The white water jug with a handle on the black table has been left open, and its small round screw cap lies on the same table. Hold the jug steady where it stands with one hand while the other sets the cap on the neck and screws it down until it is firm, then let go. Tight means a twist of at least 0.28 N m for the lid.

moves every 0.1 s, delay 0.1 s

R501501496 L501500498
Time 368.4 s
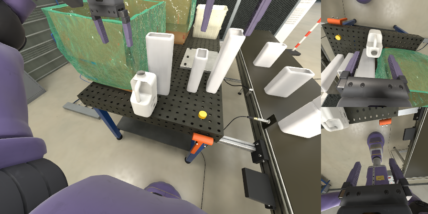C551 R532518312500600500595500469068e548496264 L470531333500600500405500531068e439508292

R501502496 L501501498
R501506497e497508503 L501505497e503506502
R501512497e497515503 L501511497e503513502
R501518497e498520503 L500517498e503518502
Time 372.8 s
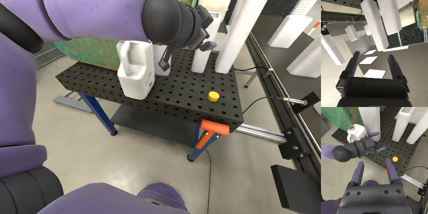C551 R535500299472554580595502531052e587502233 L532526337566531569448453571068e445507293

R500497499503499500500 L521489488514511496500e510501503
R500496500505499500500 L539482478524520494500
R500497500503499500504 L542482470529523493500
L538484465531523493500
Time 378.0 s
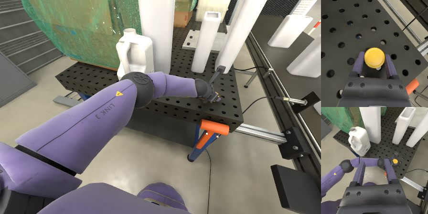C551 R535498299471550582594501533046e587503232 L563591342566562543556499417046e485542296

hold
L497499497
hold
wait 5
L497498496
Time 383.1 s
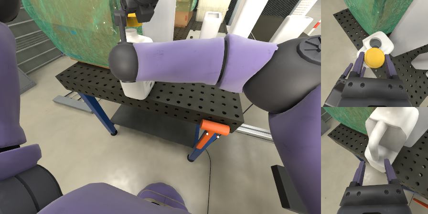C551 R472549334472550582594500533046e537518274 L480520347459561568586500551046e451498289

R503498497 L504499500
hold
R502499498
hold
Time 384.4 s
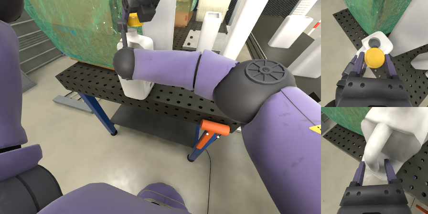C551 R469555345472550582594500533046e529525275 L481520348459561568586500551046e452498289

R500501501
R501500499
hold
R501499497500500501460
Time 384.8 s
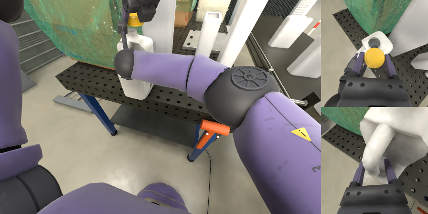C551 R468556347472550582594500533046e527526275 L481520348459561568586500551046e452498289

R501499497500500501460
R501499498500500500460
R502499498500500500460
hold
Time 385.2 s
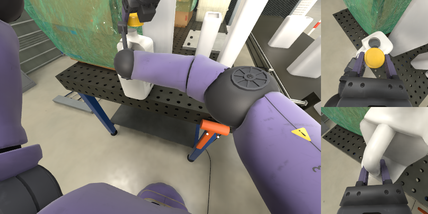C551 R468556347471550582594500533024e527526275 L481520348459561568586500551046e452498289

hold
R502499498
hold
hold
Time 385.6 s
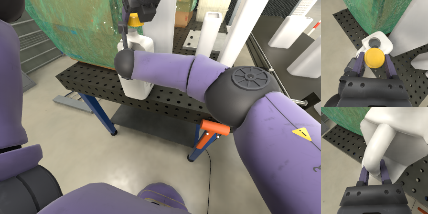C551 R468556347471550582594500533024e527526275 L482520348459561568586500551046e452498289

hold
L497500503
L494500508
L492500514
L490500517
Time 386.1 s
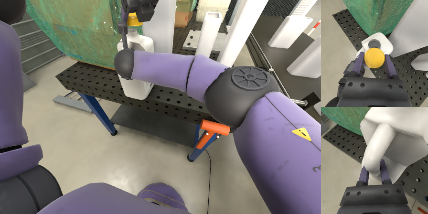C551 R468556347471550582594500533024e527526275 L480520351459562567586500551046e452499290

L490501517
L491502514
L493503510
L495503507
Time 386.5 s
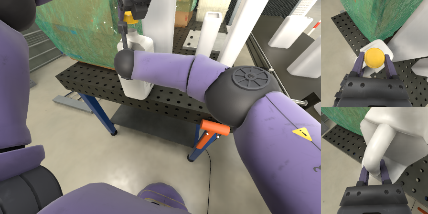C551 R468556347471550582594500533024e527526275 L476521358459562567586500551046e452501291

L498503503
L500503499
hold
L501500498
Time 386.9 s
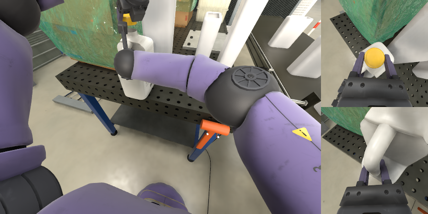C551 R468556347471550582594500533024e527526275 L474523361459561568586500551046e452502292

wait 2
L501500498
L501501498
L501502498
L501503498
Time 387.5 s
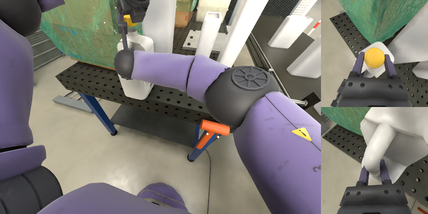C551 R468556347471550582594500533024e527526275 L474524361459561568586500551046e452503292

L501503498
L500503498
L500504498
L501504498
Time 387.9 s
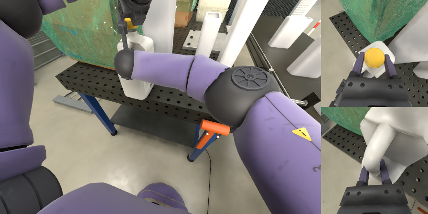C551 R468556347471550582594500533024e527526275 L474526361459561568586500551046e451503292

L501504498
L501504498
L500503498
L500503498
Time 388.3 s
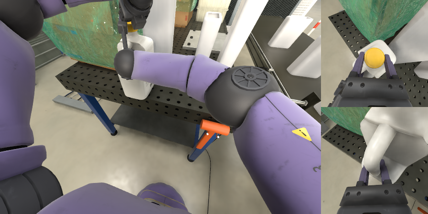C551 R468556347471550582594500533024e527526275 L474528361459561568586500551046e451504292

L501503498
hold
R501499498500500500500 L501499498500500500500
L501499499
hold
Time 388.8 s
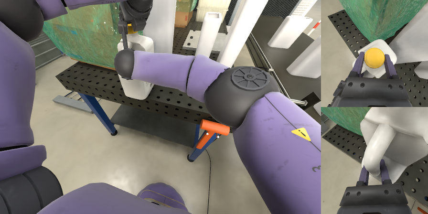C551 R468556347471550582594500533024e527526275 L474528361459561568586500551046e450504293

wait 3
L501499499500501500500
L502499499500507500500
L502499499500513500500
L502500499500519500500
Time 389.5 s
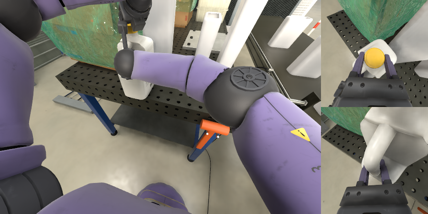C551 R468556347471550582594500533024e527526275 L474528361464561570589500545046e447505292

L503500499500524500500
L503499499500526500500
L503499499500526500500
L503499499500526500500
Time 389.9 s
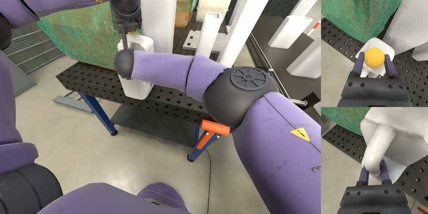C551 R468556347472550582594500533024e527526275 L475528361491561578599500511046e435508289

L503500499500526500500
L503500499500526500500
L503500499500525500500
L503500498500525500500
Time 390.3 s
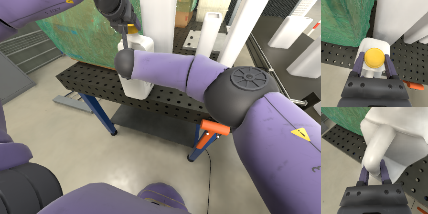C551 R468556347472550582594500533024e527526275 L476528361522562576596500472046e427514286

L503500498500525500500
L502500498500525500500
L502500498500525500500
L502500498500525501500
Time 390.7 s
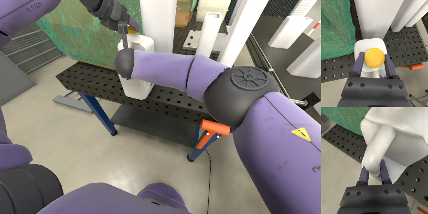C551 R468556347472551581594500533024e527526275 L476528361549562562578500438046e425517286

L502500498500525500500
R502499497 L502500498501521500500
L502500498501516500500
L502500499500509500500
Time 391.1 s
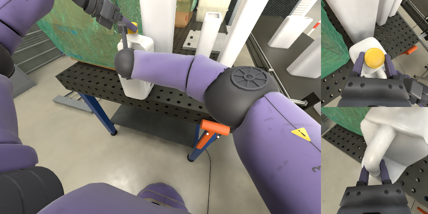C551 R468556347471551581594500533024e527526275 L476528360566561543555500416046e429519289

hold
hold
L501500499
L501499498500500500500
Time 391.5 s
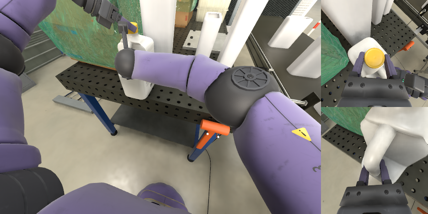C551 R468556347471550581594500533024e527526275 L477528360569561538548500412046e431519291

hold
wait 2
L501499498500500500514
L501499498500500500513
hold
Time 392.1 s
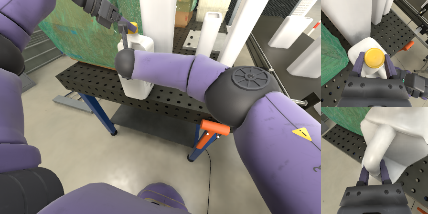C551 R468556347471550581594500534024e527526275 L477528360570561537547500412046e431519291

hold
L501500496500499500500
L500500498500490501500
L500499499501480501500
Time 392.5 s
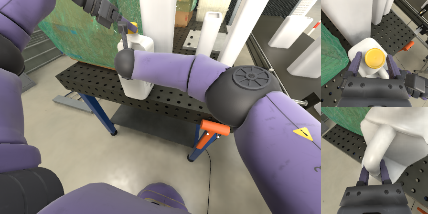C551 R468556347471550581594500533024e528526274 L477529360569561539550500413059e429519289

L500499499501472501500
L500499498500466500500
L500499498500462500500
L499500499500459500500
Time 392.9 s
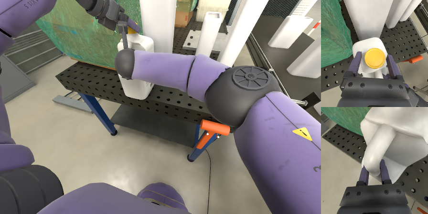C551 R468556347471550581594500534024e528526275 L476529361548562562579501438059e425517286

L498499500500458500500
L498498499500457500500
L498498498501459500500e536482513
L498499498501461500500
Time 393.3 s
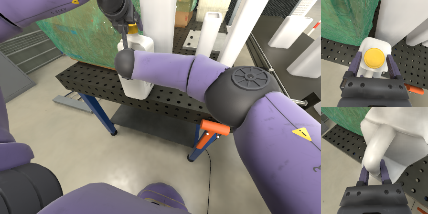C551 R468556347471550582594500533024e527526275 L475528361496562579600501504059e436508289

L498499497500466500500
L500499496499472500460
L500500497500482500460
L500500497500493500460
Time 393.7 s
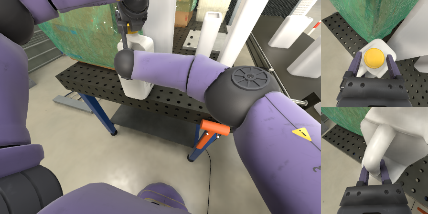C551 R468556347471550582594500533024e527526274 L474528361461561569587500549059e450505293

L500499497
L501499498500501500490
L501499498500501500490
L501499498500500500490
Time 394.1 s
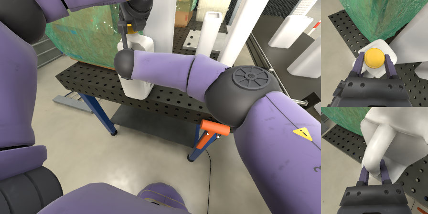C551 R468556347471550582594500533024e527526274 L474528361459561568586500551047e450505293

L502499498500505500500
L502499498500512500500
L502499498500519500500
L502499498500523500500
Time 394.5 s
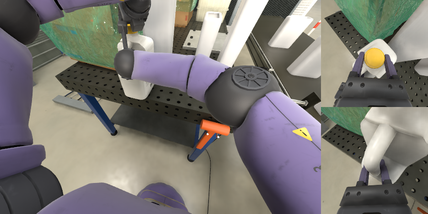C551 R468556347471550582594500533024e527526274 L474528361468561572591500540047e444506291

L502499498499525500500
L503499498500525501500
L503499498500525501500
L502499498500525500500
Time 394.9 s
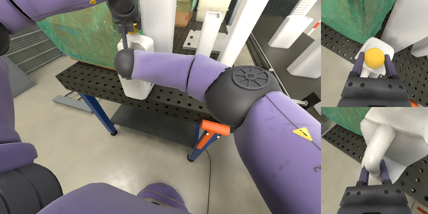C551 R468556347472550582594500533024e528526274 L475528361497561579600500503047e433510288

L502500498500525500500e484508493
L502500498500525501500
L502500498500525501500
L502500497500525501500
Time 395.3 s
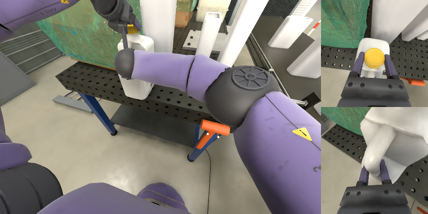C551 R468556347472550582594500533024e527526275 L476529361528561574594500465047e426514285

L502500497500525501500
L502500497500525501500
L502500497500525501500
L501499497500525501500
